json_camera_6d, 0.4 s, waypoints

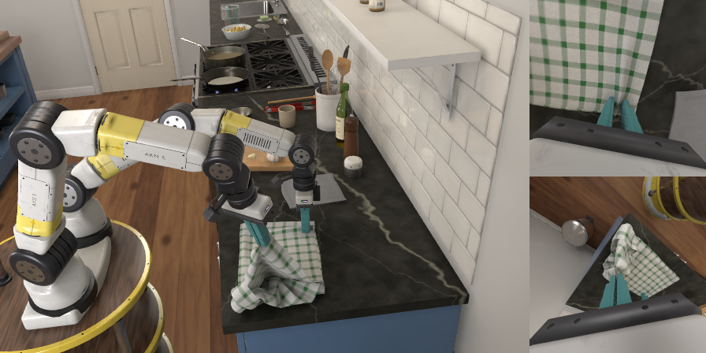R -5 143 1157, 28 68 67, -81 -20 55, 2. L 124 149 1532, 7 85 52, 7 -53 85, 17. Camera 939, -7 -85 -51
{"right": {"position": [-0.005, 0.143, 1.157], "rotation": [-0.511, 0.700, -0.499, -0.812, -0.202, 0.548], "gripper": 0.002}, "left": {"position": [0.124, 0.149, 1.532], "rotation": [-0.995, 0.023, 0.097, 0.070, -0.526, 0.847], "gripper": 0.017}}

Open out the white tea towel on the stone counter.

{"right": {"position": [-0.004, 0.143, 1.157], "rotation": [-0.510, 0.701, -0.499, -0.812, -0.202, 0.547], "gripper": 0.001}, "left": {"position": [0.124, 0.149, 1.532], "rotation": [-0.995, 0.022, 0.096, 0.070, -0.526, 0.848], "gripper": 0.020}}
